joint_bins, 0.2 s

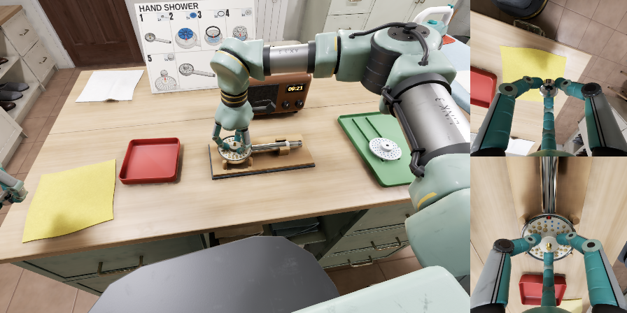R joints 95 29 -102 95 -116 96 72, 520 -130 65, 0 0 -100, -81 59 0, 28, tips 0 -22 146, 19 12 146, -18 10 146. L joints 89 65 -78 112 -130 124 136, 435 353 140, 0 0 -100, -67 74 0, 24, tips 0 20 147, 17 -9 146, -17 -10 146. Torso joints 362. Base. Head -15 50. Camera 101 -19 532, 62 -17 -77, -26 -97 0

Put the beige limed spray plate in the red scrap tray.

129 128 128 128 129 129 127 23 128 127 128 129 128 129 127 129 129 128 128 128 128 128 128 128 16 128 128 128 128 128 128 128 128 128 128 128 128 128 128 128
